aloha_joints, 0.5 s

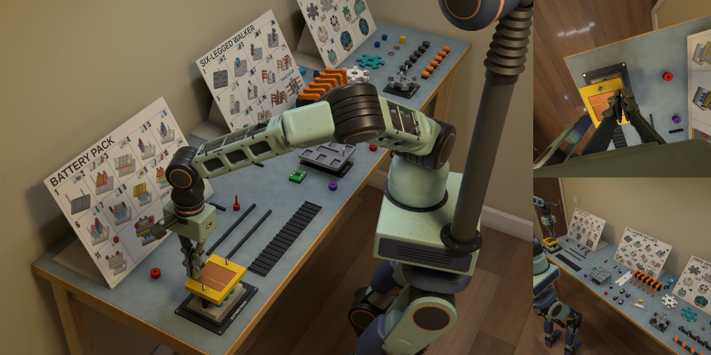R joints -70 51 -53 93 46 60 -72, 472 306 104, 0 0 -100, 97 -26 0, 2. Torso joints 405. Base. Camera 46 1272 1173, 21 -76 -61, -96 -27 1
[-1.213, 0.895, -0.920, 1.615, 0.799, 1.045, -1.257, 0.01, 0.405, 0.000, 0.000, 0.000]

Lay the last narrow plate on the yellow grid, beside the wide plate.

[-1.209, 0.894, -0.917, 1.617, 0.801, 1.044, -1.261, 0.12, 0.405, 0.000, 0.000, 0.000]
